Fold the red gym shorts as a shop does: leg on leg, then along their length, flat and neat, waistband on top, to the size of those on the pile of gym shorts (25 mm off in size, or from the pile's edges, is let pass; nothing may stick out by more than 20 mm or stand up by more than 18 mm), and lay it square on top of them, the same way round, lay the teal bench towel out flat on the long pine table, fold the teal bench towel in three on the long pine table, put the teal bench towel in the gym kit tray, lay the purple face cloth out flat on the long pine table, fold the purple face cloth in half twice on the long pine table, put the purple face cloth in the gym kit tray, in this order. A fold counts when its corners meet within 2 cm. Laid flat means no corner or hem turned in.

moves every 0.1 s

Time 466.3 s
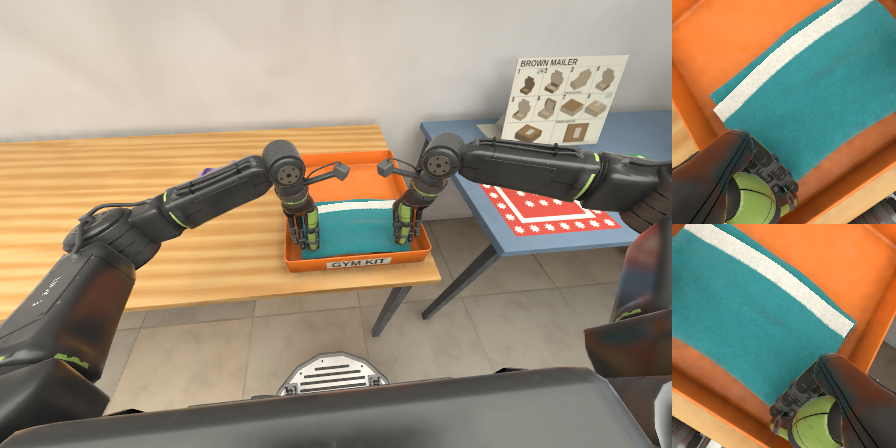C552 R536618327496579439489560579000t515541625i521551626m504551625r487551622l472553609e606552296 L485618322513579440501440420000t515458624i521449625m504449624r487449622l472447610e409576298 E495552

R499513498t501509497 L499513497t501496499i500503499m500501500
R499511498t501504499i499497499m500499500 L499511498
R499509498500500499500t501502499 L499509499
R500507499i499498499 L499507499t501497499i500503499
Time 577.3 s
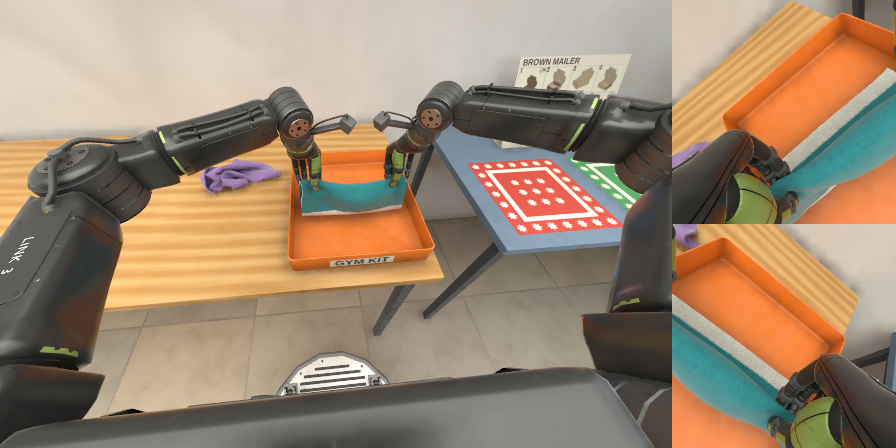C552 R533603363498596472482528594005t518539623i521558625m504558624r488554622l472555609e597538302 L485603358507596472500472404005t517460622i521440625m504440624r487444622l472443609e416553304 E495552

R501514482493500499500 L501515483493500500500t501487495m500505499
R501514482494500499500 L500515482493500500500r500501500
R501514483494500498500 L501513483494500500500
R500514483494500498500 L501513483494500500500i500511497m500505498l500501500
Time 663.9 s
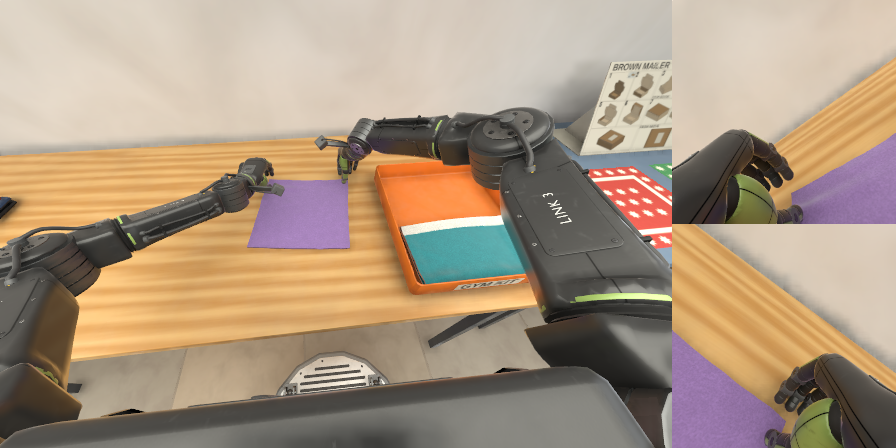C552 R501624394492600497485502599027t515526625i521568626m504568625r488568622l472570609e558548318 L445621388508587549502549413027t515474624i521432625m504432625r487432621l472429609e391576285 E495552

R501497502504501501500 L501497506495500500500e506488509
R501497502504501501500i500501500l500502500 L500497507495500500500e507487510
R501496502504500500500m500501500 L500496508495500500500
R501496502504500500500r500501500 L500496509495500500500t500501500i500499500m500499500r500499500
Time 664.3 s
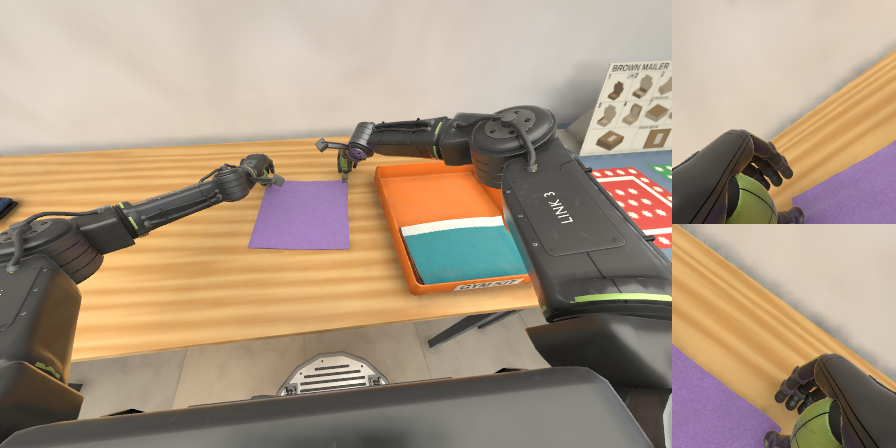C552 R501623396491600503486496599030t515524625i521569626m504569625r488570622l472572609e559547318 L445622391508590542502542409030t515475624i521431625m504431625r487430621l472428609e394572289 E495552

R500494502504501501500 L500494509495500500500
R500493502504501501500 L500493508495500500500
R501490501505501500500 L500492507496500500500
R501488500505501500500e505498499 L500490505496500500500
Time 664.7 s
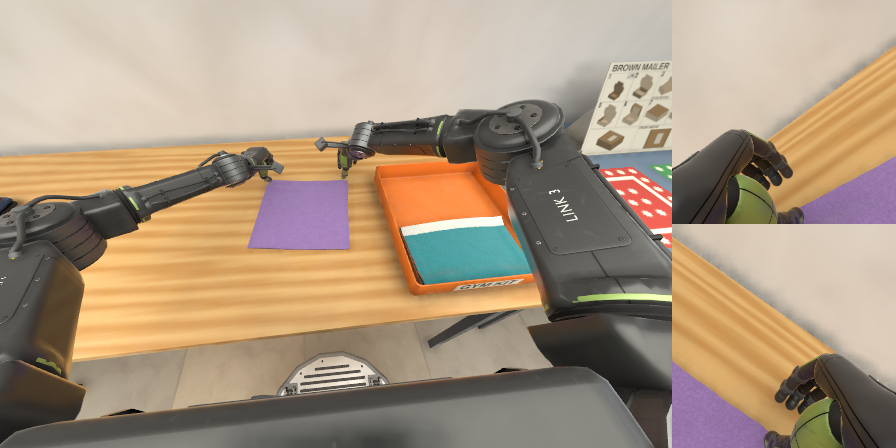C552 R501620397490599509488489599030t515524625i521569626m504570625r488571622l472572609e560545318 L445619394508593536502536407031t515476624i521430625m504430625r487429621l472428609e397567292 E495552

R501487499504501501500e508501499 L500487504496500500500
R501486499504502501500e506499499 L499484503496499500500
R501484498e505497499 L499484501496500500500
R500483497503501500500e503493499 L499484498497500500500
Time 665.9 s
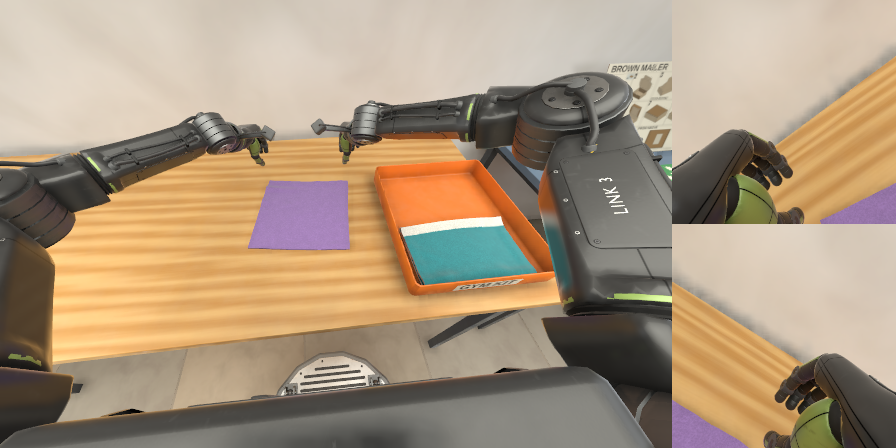C552 R501603394489597520493479598030t515524625i521569626m504570625r488571622l472572609e567537316 L443603393508596526502526404031t515476624i521430625m504430625r487429621l472428609e395554293 E495552

hold
hold
hold
R500498498
hold
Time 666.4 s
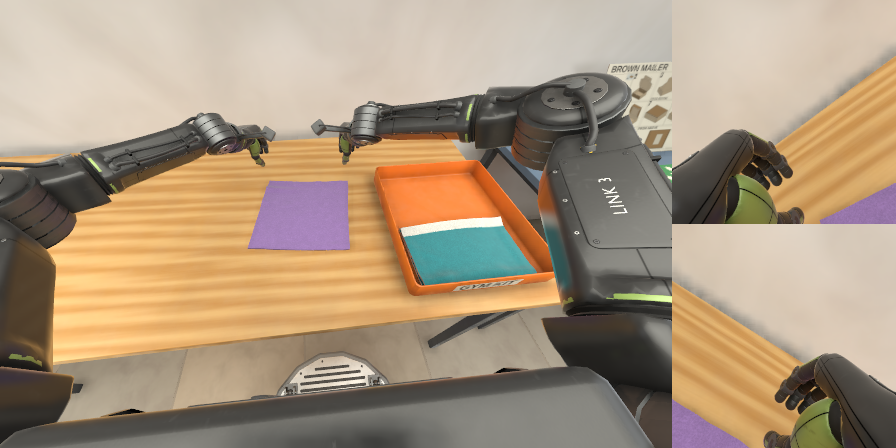C552 R501603394489597520493479598030t515524625i521569626m504570625r488571622l472572609e567537315 L443603393508596526502526403031t515476624i521430625m504430625r487429621l472428609e395554293 E495552

hold
L500499499
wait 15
R500497489500501500500 L501496490499500500500
R500494479499502500500 L501494480498501500500
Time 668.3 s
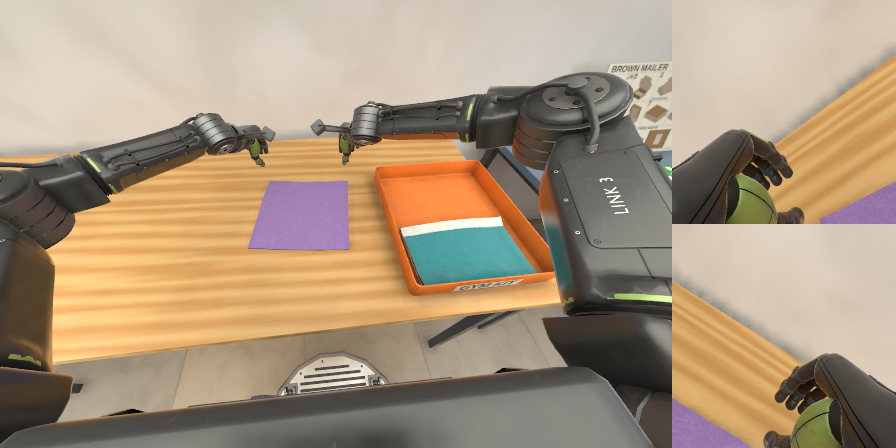C552 R501603393489598520493480598030t515524625i521569626m504570625r488571622l472572609e568536315 L444603391508596526502525403031t515476624i521430625m504430625r487429621l472428609e394554292 E495552

R500492473498502500500 L501492473497501500500
R500493470497502500500r500499500e506489495 L502493470497501500500i500501500r500501500
R499496467497503499500 L502495468496501500500e486494487
R500497466497503499500 L502497467495501500500e487494488
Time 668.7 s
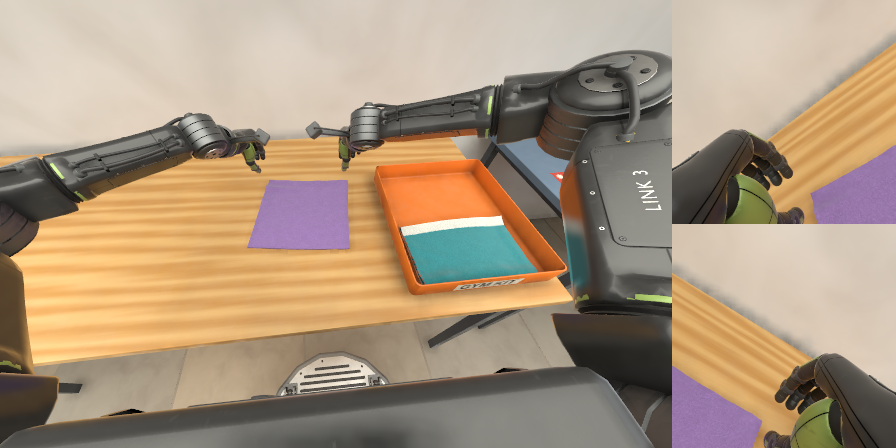C552 R501600380491598517497483598030t515524625i521569626m504570625r488570622l472572609e572530313 L444600379509597521501521402031t515476624i521430625m504430625r487430621l472428609e388551287 E495552

R499496465497503500500e503493498 L502496466496501500500e487494487
R499498464497503500500e506494496 L502498465496502500500e487495486
R500501462496502500500e505496496 L501500464495502500500
R501500463496502500500e505494496 L502500465495501500500
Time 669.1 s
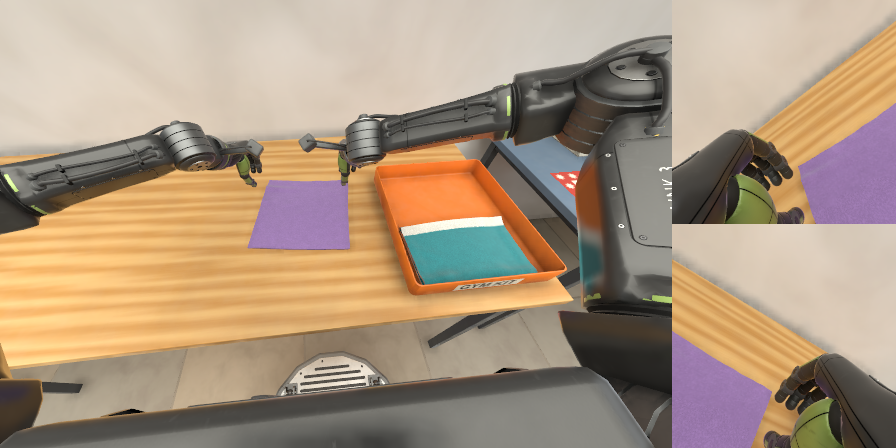C552 R501600365491599513501487599030t515524625i521569626m504570625r488570622l472572609e575527311 L444599364509598515499515401031t515476624i521431625m504430625r487430621l472428609e382549280 E495552

R500504465496501500500 L502505466495500500500
R500509466496500500500 L502510467496500500500
R501514468497500500500 L502514469496500501500
R501518470497500500500 L501517471496500501500
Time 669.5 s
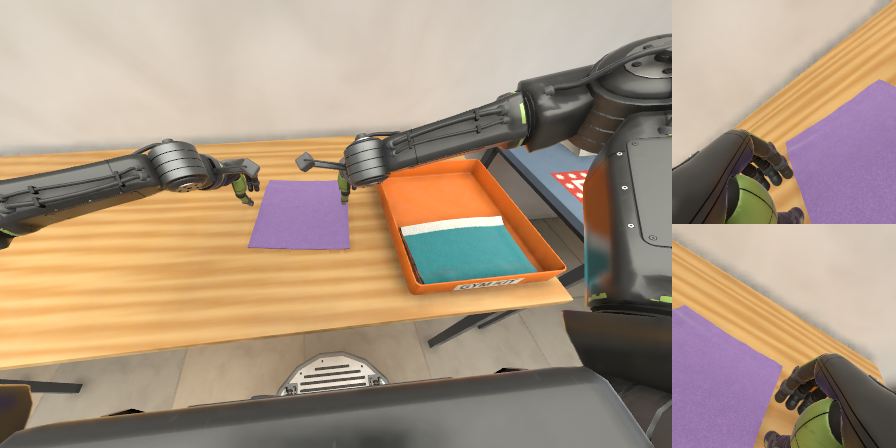C552 R501603351491599509502491600030t515524625i521569626m504570625r488570622l472572609e576528311 L445604350509599509499509400031t515476624i521431625m504430625r487430621l472428609e378550275 E495552

R501520472497500499500e496507504 L501518473496500500500
R501520474497500499500e495506504 L502519475
R501518478497500500500e496507503 L501517479498500500500
R501516482 L501516482497501500500
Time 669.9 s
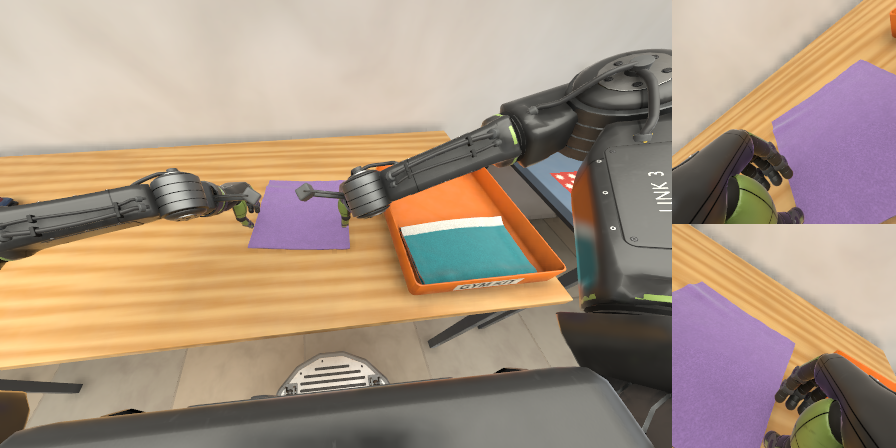C552 R501612340492600505502496600030t515524625i521569626m504570625r488570622l472572609e575531312 L445612339509599505499505400031t515476624i521431625m504430625r487430621l472428609e375554272 E495552

R501509489499500500500 L501509489
hold
hold
hold
hold
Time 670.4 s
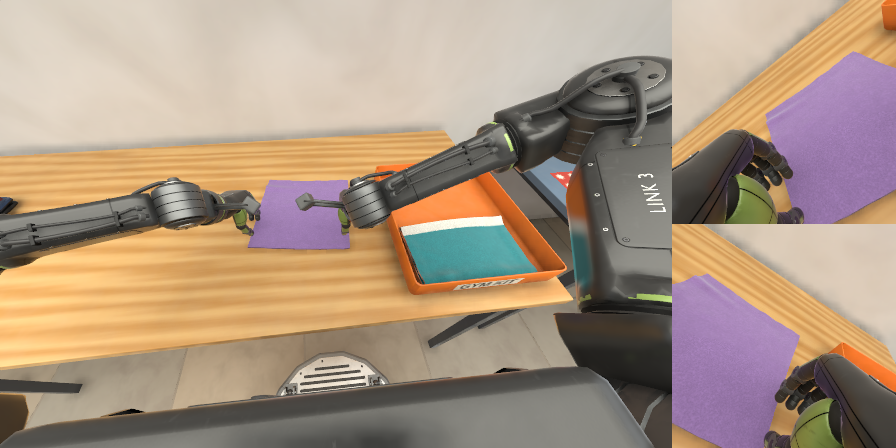C552 R501614337492600504502497600030t515524625i521569626m504570625r488570622l472572609e574532313 L445614337509600503498503400031t515476624i521431625m504430625r487430621l472428609e374554271 E495552

R500503499 L500502499m500501500
R500508498500499500500 L500507499
R500511498 L499511498
R500511498500499500500 L499512498
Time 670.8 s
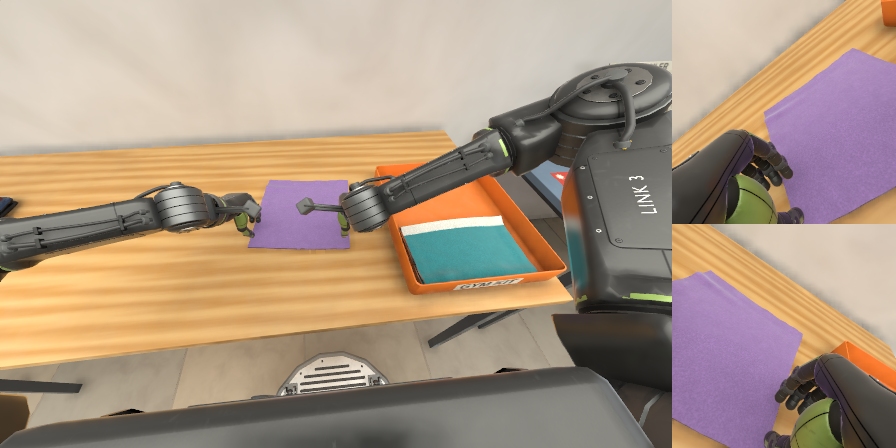C552 R501617337492600503501497600030t515524625i521569626m504570625r488570622l472572609e574534314 L445617337509600503498503400030t515476624i521431625m504431625r487430621l472428609e374556271 E495552

R499511497 L499512498e501502501
R499512497500498500500i500499500m500499500l500499500 L499511498t500498500
R500512498 L500510499t500499500
R501511499 L499511499
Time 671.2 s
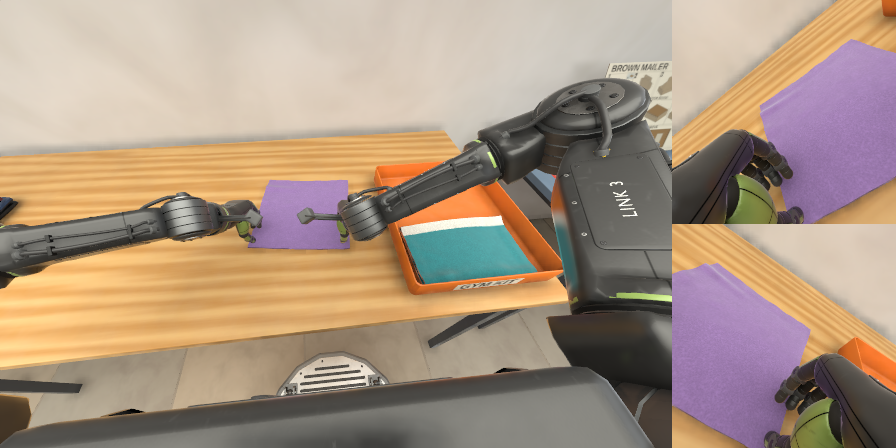C552 R500623336492600503499497600030t515524625i521569626m504569625r488570622l472572609e573538315 L444622336509600503498503400029t515475624i521431625m504431625r487430621l472428609e375557270 E495552

R501509499501499500500 L500509499
R501507499 L500507499
R500506499e498503501 L501507499
R501506499e497502501 L501506499
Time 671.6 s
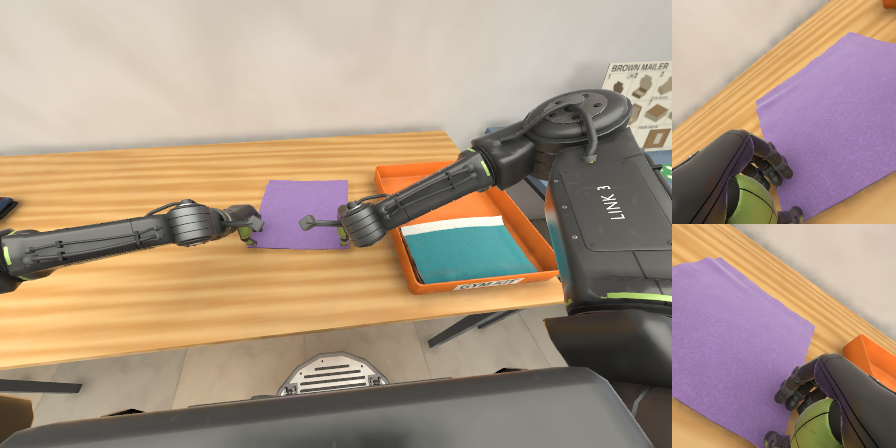C552 R500626336492600504498496600030t515524625i521569626m504569625r488570622l472571609e572541315 L444626336509600503498503400029t515475624i521431625m504431625r487430621l472428609e375559271 E495552

R501505499 L501504499
R501504499 L501503500
R501503499 L501503499
R501502499t500501500 L501501499
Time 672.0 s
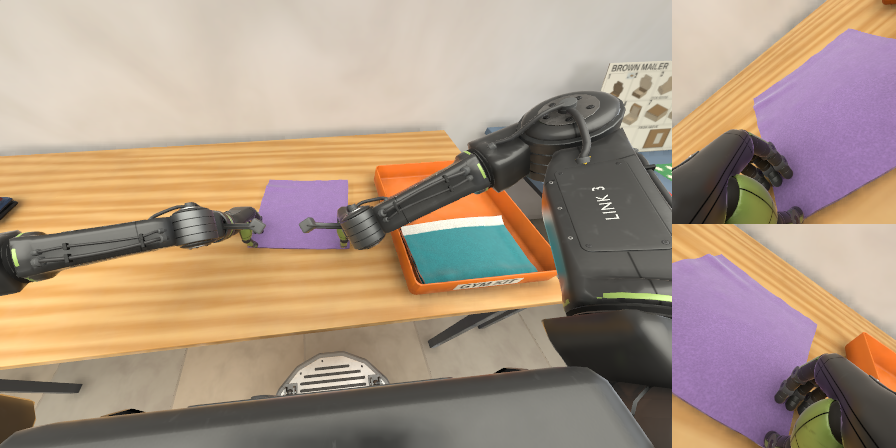C552 R500628336492600504498496600029t515524625i521569626m504569625r488570622l472571609e571542316 L444628336509600503498504400029t515475624i521431625m504431625r487430621l472428609e375560271 E495552

hold
hold
Rt501504499i499497499r500493500l500493500 L500501499t501497500i500501500m500501500r500506500l500506500
Rt501508498i499495499m500498499 Lt501492498i500504499m500502499
Rt501508498 Lt501487497i500506499m500503499
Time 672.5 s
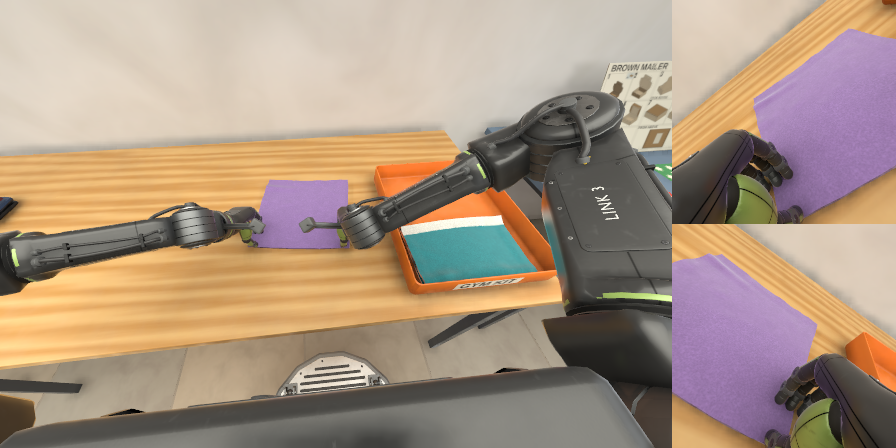C552 R500628336491600504498496600025t515527624i521566625m504568625r488565622l472566609e571542316 L444628337509600503498504400026t515473624i521432625m504432625r487434621l472432609e375560271 E495552

R501502499t500507499 L501501499i500506499m500503499r500502500l500502500
Lt500494499i500503500l500501500
Rt500502500r500499500 Lt500499500m500502500r500502500l500502500
Rt500502500i500498500m500498501l501499500 Ll500502500
Rt500503499i500497499m500498500r500498500 Lt500501501m500502501r500502500l500502500
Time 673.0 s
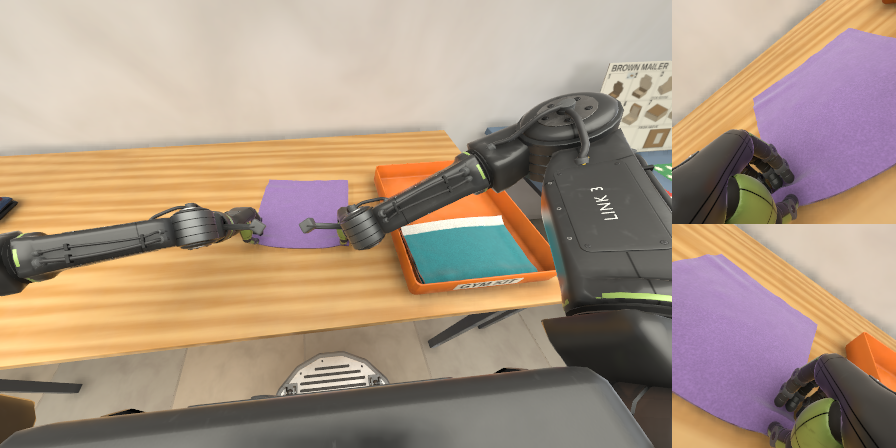C552 R500628336492600504498496600017t516533623i520564625m504567624r488562622l472564609e571542316 L444628336509600503498504400012t516463622i521437625m504435624r487438621l472435609e375560271 E495552

Rt500505499i500496499m500497500l500498500 Lt500500501i500502500r500502500l500502500
R501502499t500508498i500495499m500496500r500498500l500498500 Lt500497499i500503499m500503500
Rt501508498i500495499m500496500 Lt500494498i500505499m500503499r500502500l500502500
Rt501510497i500494499m500496500 Lt501493498m500504499r500502500l500502500
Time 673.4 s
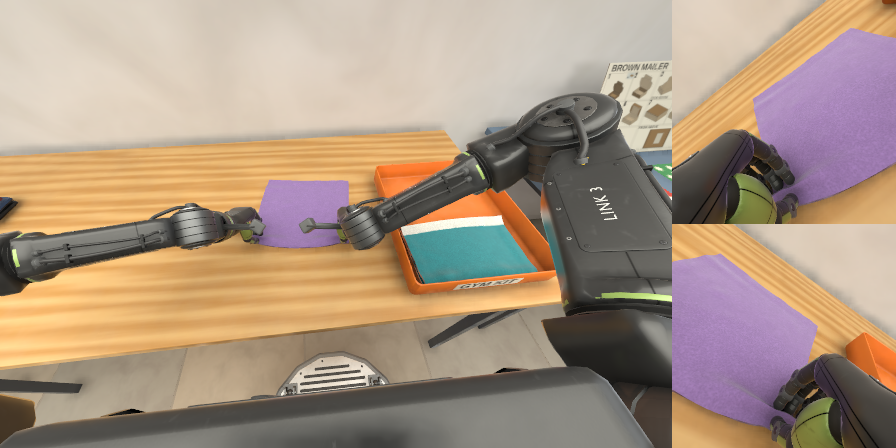C552 R500628337492600504498496600006t516540621i521559624m504563624r488560622l472562609e571542316 L444628336509600503498504400008t516461622i521439624m504437624r487440621l472438609e375560271 E495552

Rt501509497i500494498m500496499r500498500l500498500 Lt501493498i499504499
Ri500494498r500498500 Lt501492497i499505498m500503499
Rt501509497i500493498m500497500r500497500l500497500 Lt501491497i499506498m500503500r500501500l500501500
Rm500497500
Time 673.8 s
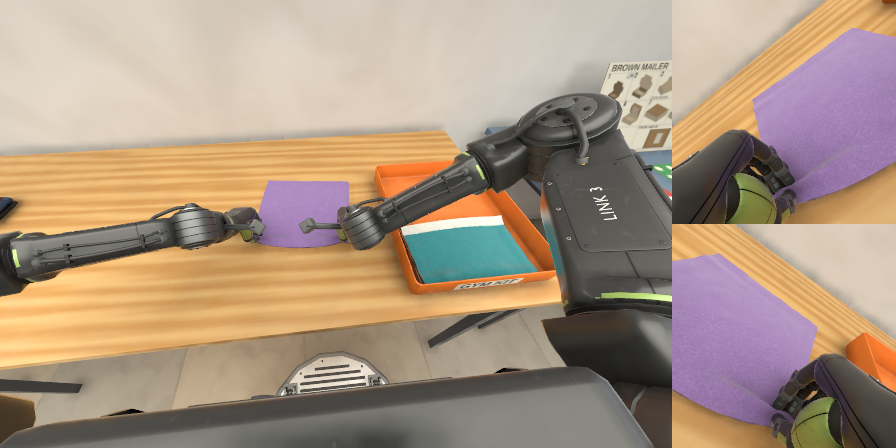C552 R500628337492600504498496600003t517542622i521558624m504560624r488557622l472559609e571542316 L444628336509600503498503400002t516458621i520441624m504440624r487441621l472440609e375560271 E495552

Lm500503500r500501500l500501500
Rt500510496i500492498m500496499r500499500l500499500 Lt501491496i500507498m500504499r500502500l500502500
R501501498r500499500l500499500
hold
Rt500511496r500499500l500499500 Li500508498
Ri499492497r500499500l500499500
Ri499491497m500496499 L500500499t501490496
Rr500499500l500499500 Lr500501500
Rt501512495 Lt501489496l500501500
Rr500499500l500499500 Lm500504499
hold
R501501498499500500500 Li500508497
Lt501489496
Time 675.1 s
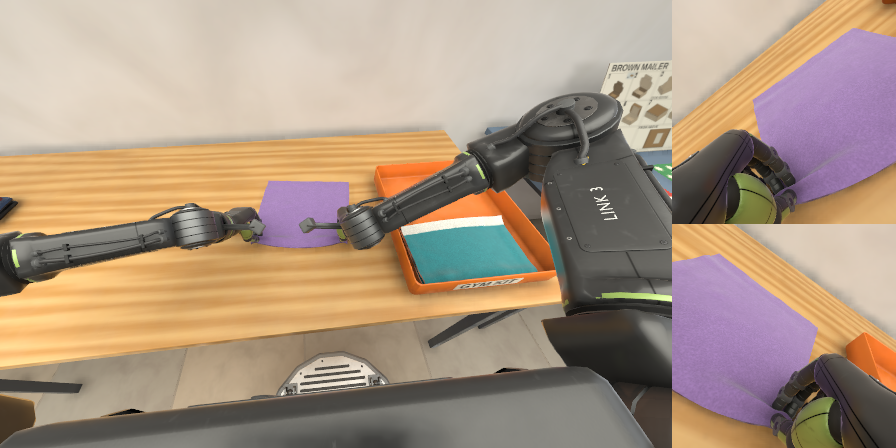C552 R500628337492600504498496600001t516542622i521558625m504558624r488554622l472556609e571542316 L444628336509600503498504400002t516458622i521441624m504441624r487444621l472443609e375560271 E495552

hold
hold
R501498499 L501497500r500501500
R501494500 L501493501i499509497
R501491501m500496499 L501490503l500501500
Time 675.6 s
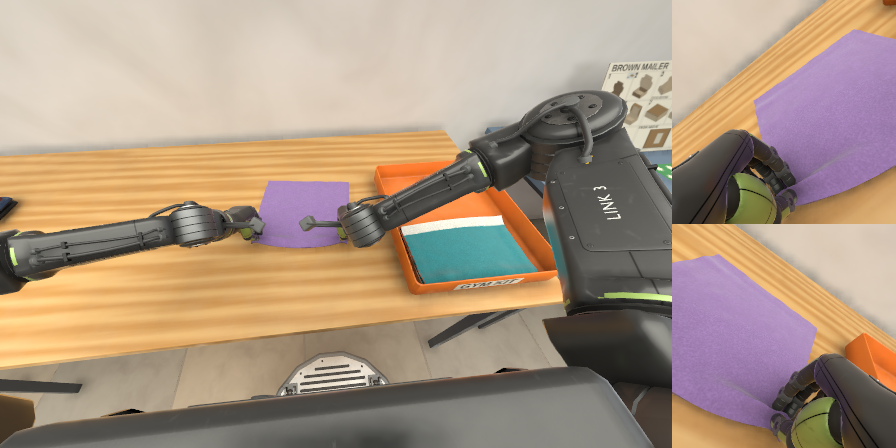C552 R500627337492600503498496600001t516542622i521558625m504558624r488554622l472556609e572541316 L444627337509600503498503400002t516458622i521441625m504441624r487445621l472443609e375560271 E495552

R501489502i499490497 L501488503t501488496m501504499
R501488503500501501500r500499500 L501487504
R500487504l500499500 L501487504t501488495
R500487505t501513495 L501487505501500500500t501488495i500510497m500505498r500501500
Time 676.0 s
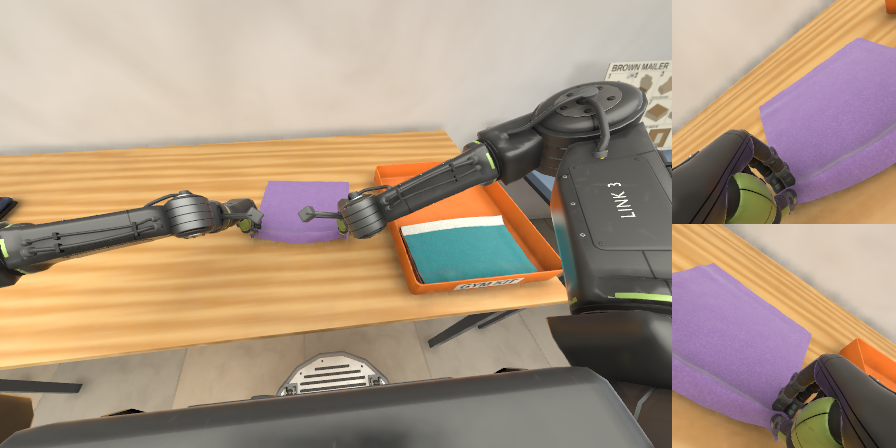C552 R500622338491600503499497600001t516541622i520557625m504557624r488553622l472556609e573539315 L444622339509600503498503400001t516457622i521441625m504441625r488445621l472443609e375558271 E495552

R501487505501500500500m500496499e500489498 L501486506l501501500
R501487506 L501486507501500500500
R501486507501500500500t501514495r500499500 L501487508t501487495m500506498
R501486509501500500500i500489497l500499500 L502487509501500500500
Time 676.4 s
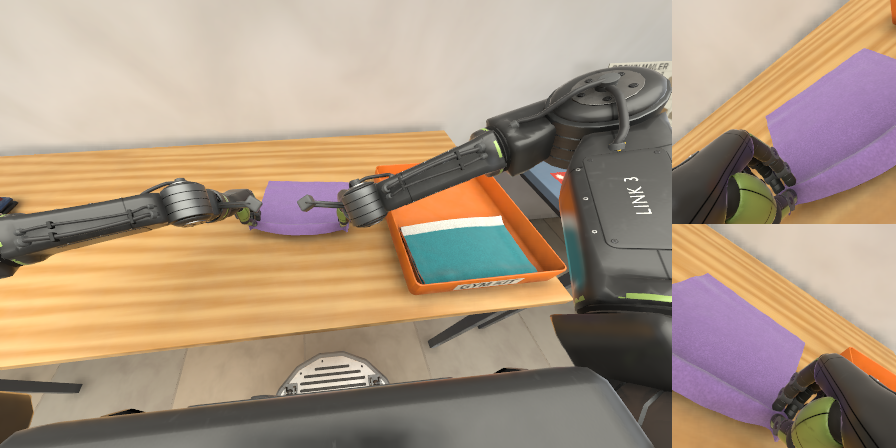C552 R500617342491600505499495600000t516542622i520558625m504556624r488553622l472555609e574535314 L444617342509599504498505400001t516458622i521441625m504442625r488446621l473444609e376556272 E495552

R501486509501500500500 L502486509i499511496
R501487510501500500500t501514494i500488496m501496498r500499500 L501486510501500500500r500501500l500501500e503493505
R501487510501500500500t501515494m501495499r500499500l500499500 L501486511502500501500e503490506
R501487511 L502487511e504492507
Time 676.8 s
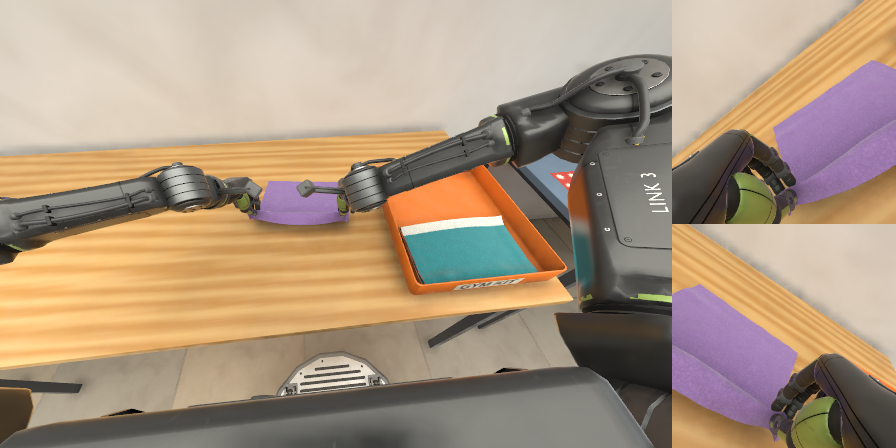C552 R500612346491599506499494600000t517541623i521557626m504556625r488552622l472554609e575532313 L444612347509599507498507400001t516457622i521441625m504442625r488447621l473445609e377553274 E495552

R501488511r500499500 L502488512500500500500
R500488512i499488496l500499500 L501488513
R500488514t501516494r500499500 L501488514499500500500
R501488514499500501500 L502489514
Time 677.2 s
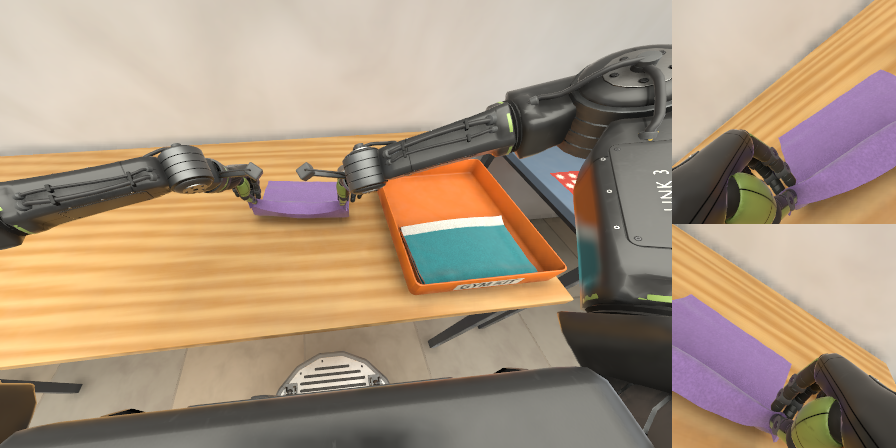C552 R500607352492599506499494600000t517541623i521557626m504556625r488551622l472553609e575530312 L445607353509599505498505400001t516457622i521441625m504442625r488447621l473445609e379551277 E495552

R501489514i499488495e499495499 L502490515499500500500
R501491515499500500500t501517493i499487495m500495498r500499500l501499500e497496500 L502491515
R501494515499500500500e496499501 L501493515499500500500
R501497515498500500500e497501501 L501496515498500500500
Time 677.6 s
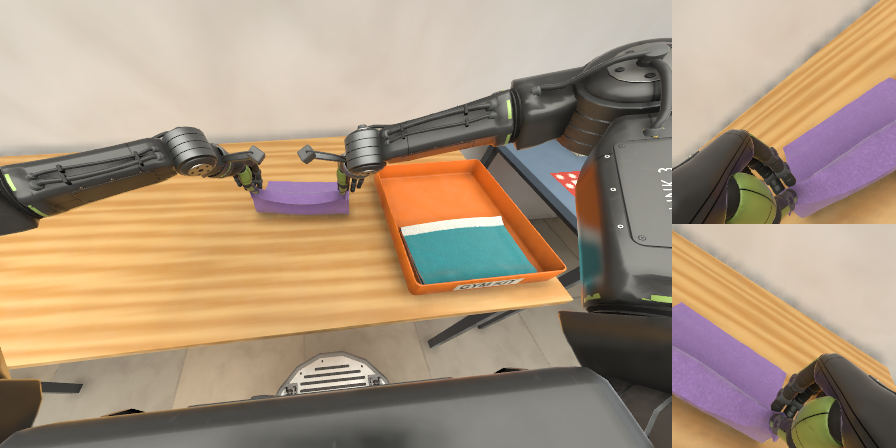C552 R500605359491600503499497600000t517542623i521557626m504555625r488550622l473552609e575528312 L445605360509600503498503400001t516458622i521441625m504442625r488447621l473445609e382549281 E495552

R501498515498500500500e496502502 L501498515498500500500
R501501515498500501500e495504503 L502501515498500500500
R501503515498500501500 L502503515497500500500
R501505514497500500500 L501505515497500500500
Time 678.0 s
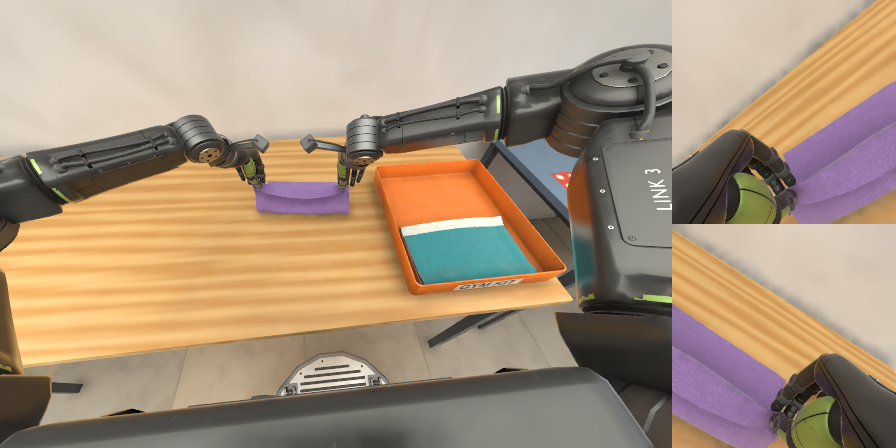C552 R500606366491600499499501600000t517542623i521557626m504555625r488550622l473552609e573530313 L445606367509600499498499400001t516458623i521441625m504442625r488447621l473445609e387549286 E495552

R501504513497500500500 L501505514498500500500
R500505512498500500500 L501505512498500501500
R501506510498500500500 L501505509498500501500
R501506508 L501506508
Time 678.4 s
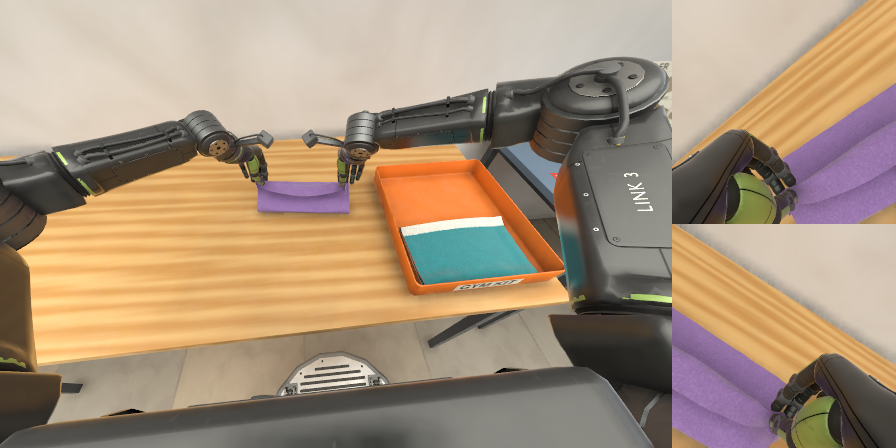C552 R500609371491600495499505600000t517541623i521557626m504555625r488550622l473552609e571533314 L445609372508600495498496400001t516458623i521441625m504442625r488447621l473445609e391550290 E495552

R501507507499500500500 L501508508499500500500
R500508506 L501508507
R500508506499500500500 L501508506499500500500
R501508505 L500508504t501486494
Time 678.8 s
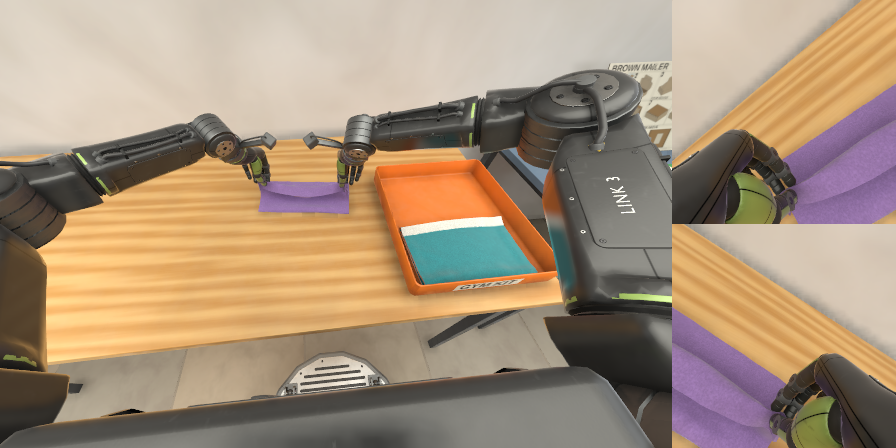C552 R500613374492599493499506600000t517541623i521557626m504555625r488550622l473552609e569536315 L446613375508599494497494400001t516458623i521441625m504442625r488447621l473445609e394552292 E495552

R501507504 L501507503499500500500
L501503502
R501501500 L501500500
R501499499
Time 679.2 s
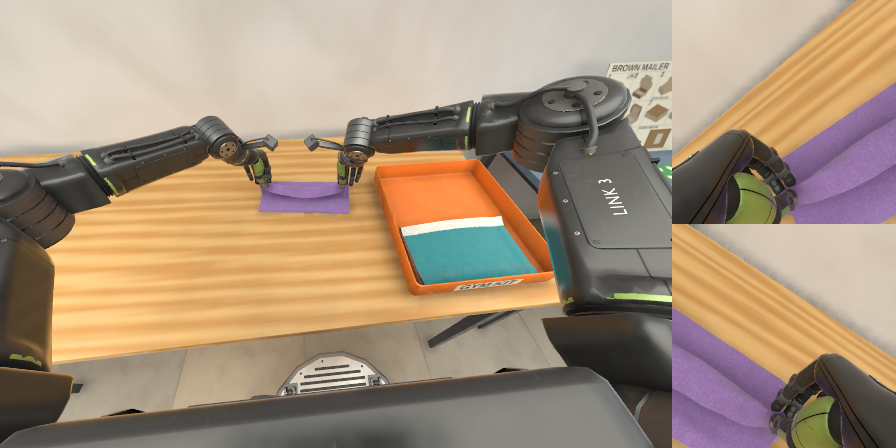C552 R500615375492599494499506600000t517541623i521557626m504555625r488550622l473552609e568538315 L446614376508599493497493400001t516458623i521441625m504442625r488447621l473445609e395553293 E495552

hold
hold
R500499499499500500500
R501501500 L500500501
R501503503501500500500 L500503503501500500500
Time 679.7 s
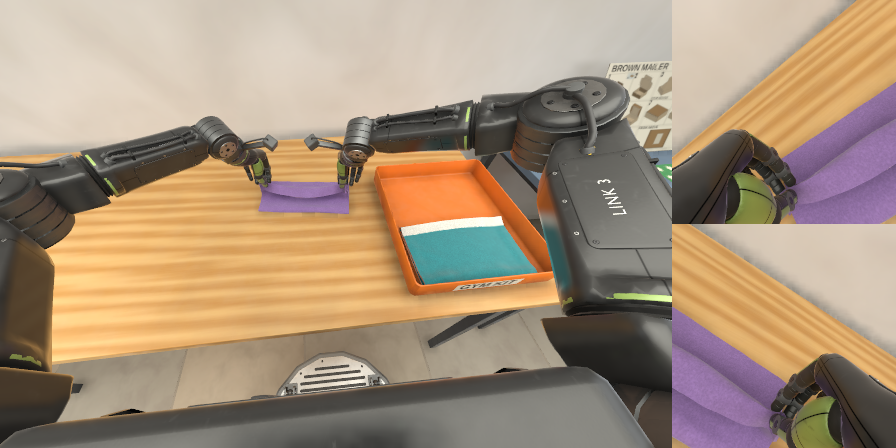C552 R500615375492599493499507600000t517541623i521557626m504555625r488550622l473552609e568538316 L445615376508599493497493400001t516458623i521441625m504442625r488447621l473445609e395554293 E495552

R501506506 L501506505
R501508508502500500500e494506502 L502508507502500500500
R501509508502500500500e493505502 L502509508
R501510508503500500500 L501510507503500500500
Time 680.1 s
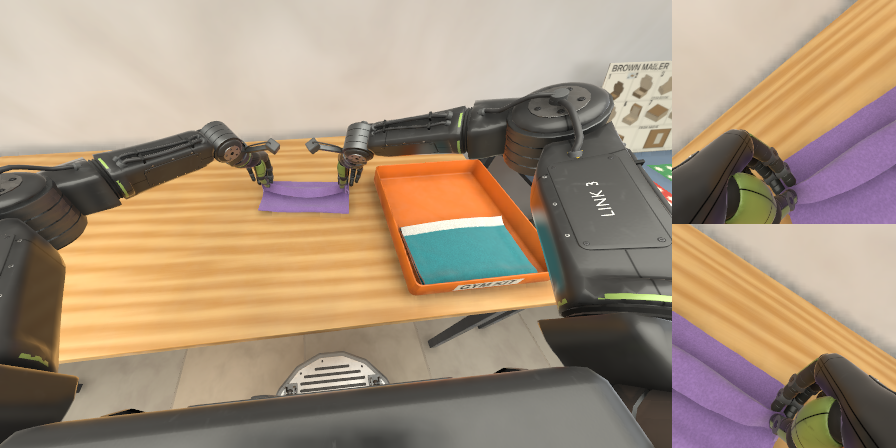C552 R500618378492600495499505600000t517541623i521557626m504555625r488550622l473552609e566540316 L446618380509599495497495400001t516458623i521441625m504442625r488447621l473445609e397556295 E495552

R501510507504500500500 L500511507504500500500
R501511506504500500500 L501511506504500500500
R501510505504500500500 L501509505504500500500
R501509504504500500500 L501509503504500500500e503504502
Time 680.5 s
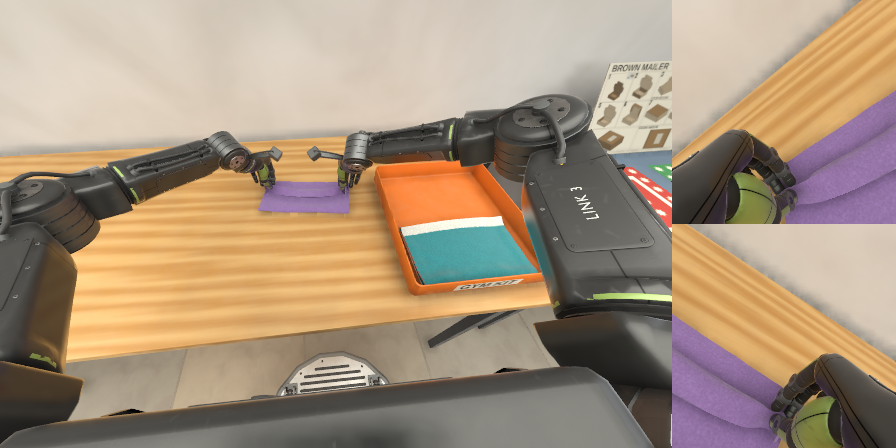C552 R500623382492600500499500600000t517542623i521557626m504555625r488550622l473552609e565543317 L446623383509600500497501400001t516458622i521441625m504442625r488447621l473445609e399559295 E495552

R500506502504500501500 L500506502503500500500
L500501500
hold
hold
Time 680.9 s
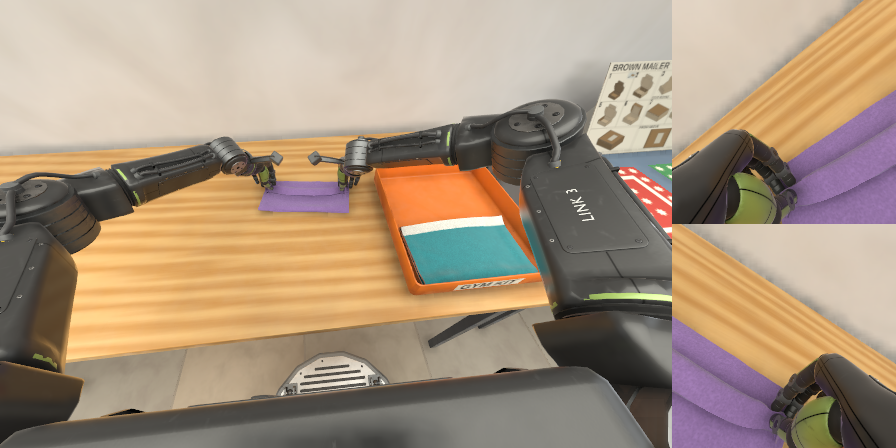C552 R500625383491600504499496600000t517542623i521557626m504555625r488550622l473552609e565545317 L446625384509600503497503400001t516457622i521441625m504442625r488447621l473445609e399559295 E495552

hold
R501499500 L501499500
R501499501 L501499501501500500500
R500499502 L501499501
L500499501
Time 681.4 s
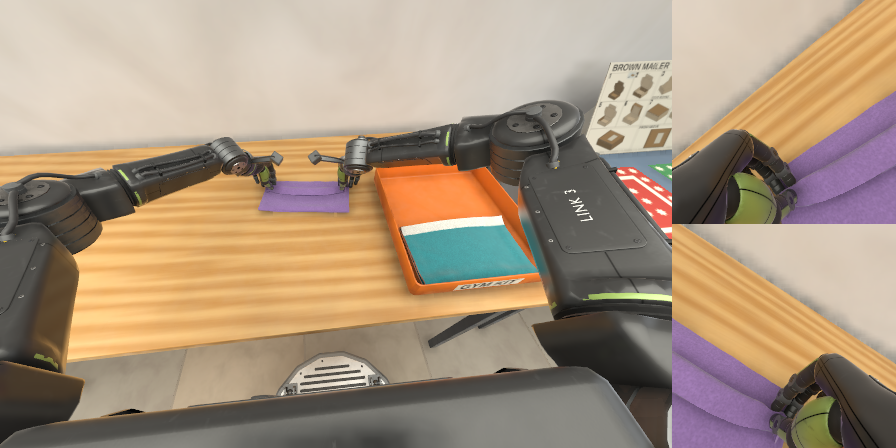C552 R500625383491600504499496600000t517542623i521557626m504555625r488550622l473552609e564545317 L446625384509600504497504400001t516457622i521441625m504442625r488447621l473445609e399559295 E495552

R501499501501500500500 L500498502501500500500
R501499501
R501499502 L501499501
R500498501501500500500 L501499501501499500500t501487495i499511497
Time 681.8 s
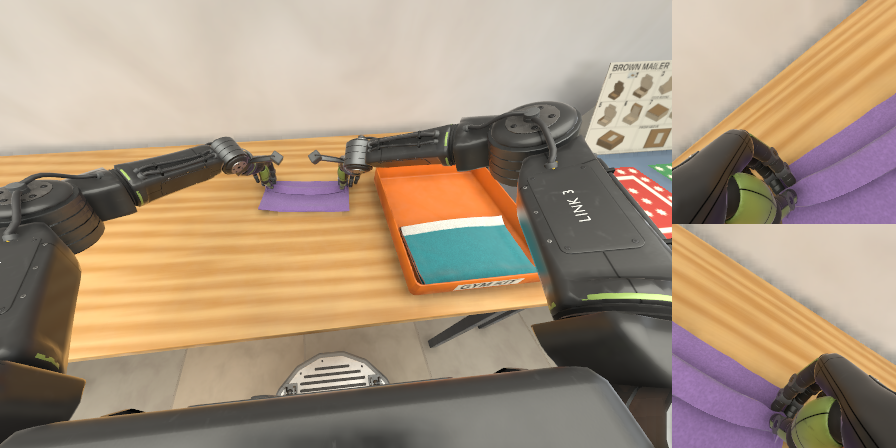C552 R500625384491599504499496600000t517542623i521557626m504555625r488550622l473552609e564545317 L446625385509600504497505400001t516457622i521441625m504442625r488447621l473445609e399560296 E495552

R500498501502500500500t500512495i499490496m500496498r500501500l499501500 L501499501502500500500t501489496i499510497
R501499501502500500500t499502499i499496498m500500499r500506500l499505500 L501498501502500500500t501490496m501505498
R501499500503500500500t498495501i500500499m500502500r500507500l500506500 L500498500503500500500t500493498i500507498m501503499r500499500l500499500
R501499500503500500500t498492501i500503499m500505500r500507500l500508500 L500498500503500500500t500502500i500502499m500500499r500495501l500495500
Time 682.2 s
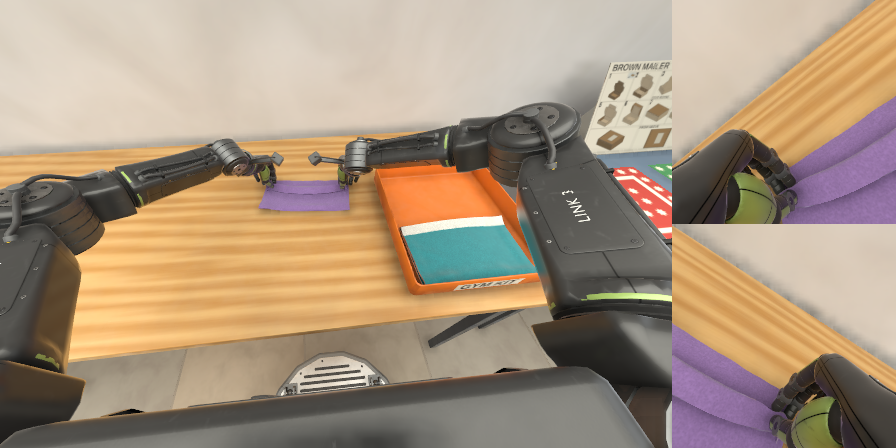C552 R500625385491599508499492600003t516539624i521557625m504556625r488555622l472557609e564546317 L446625386509599508497508400002t516458623i521441626m504442625r488447621l473445609e399560295 E495552

R501499500503500500500t498491501m500505500r500506500l500506500 L500499500503500500500t499507502i501499500m500498500r500493500l500493500
R501499500503500500500t499492500i500505500m500505500r500506500l500507500 L501499501503500500500t499511502i500497500m500496500r500492500l500493500
R500499500503500500500t500496500 L501499500503500500500t499511501i500495500l500494500
R500499500503500500500t500497500i500504500m500504500r500505500l500505500 L500499500503500500500i500495500m500495500r500494500l500494500
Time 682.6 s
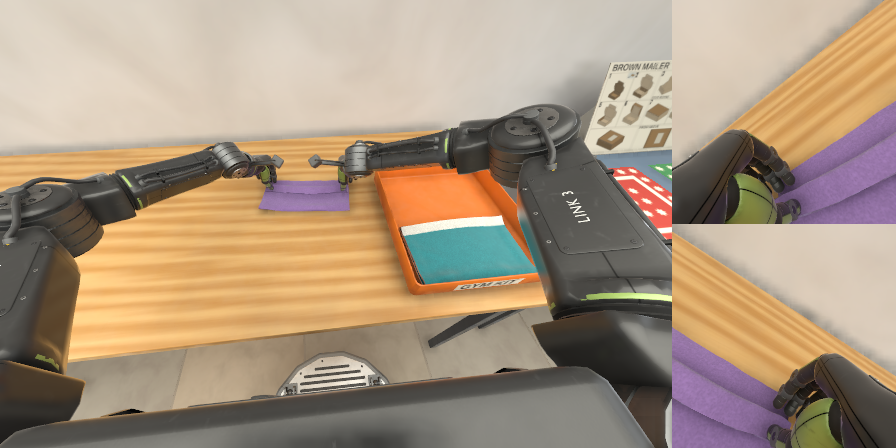C552 R500625386491599512499488599016t515531624i521562625m504562625r488562622l472564609e564546317 L446625387509599512498512401016t515469625i521438625m504438625r488438621l473437609e399561295 E495552

R500499500503500500500 L500499500503500500500
R501498500503500500500t500496500i500505500m500505500r500505500l500505500 L500498500503500500500t500504500i500496500m500495500r500495500l500495500
R501499500503500500500e498498500 L501498500503500500500
R501499501503500500500t500495500i500505500m500505500r500505500l500505500e497501501 L501499500503500500500t500504500i500495500m500495500r500495500l500495500
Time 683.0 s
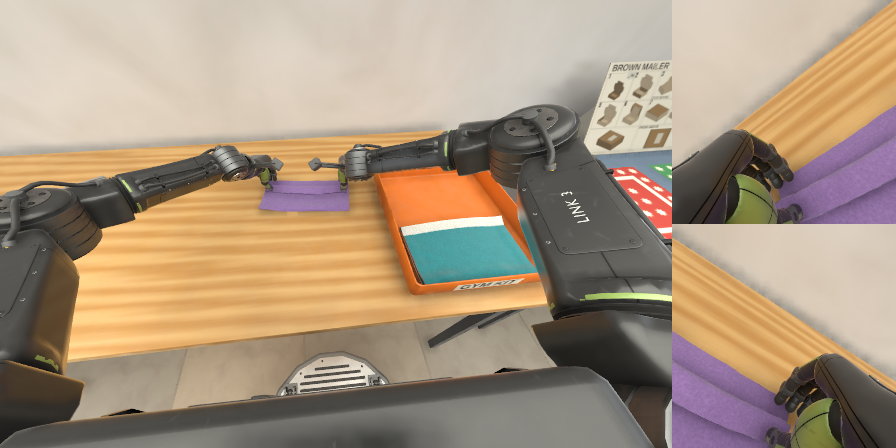C552 R500625387491598516498483599024t515527624i521567625m504567625r488567622l472569609e565546317 L446625388509598516498517401025t515473624i521434625m504433625r487433621l473431609e398562294 E495552

R500498501504500500500e498503501 L501499501504500500500t500503500
R501499501503501500500t500496500i500503500m500503500r500503500l500503500 L500499501503500500500t500503500i500496500m500497500r500497500l500497500
R501499502502500500500r500502500 L500499502502500500500i500498500l500498500
R501499503502500500500i500502500m500502500r500502500l500502500 L500499503502500500500t500502500i500498500m500498500r500498500l500498500
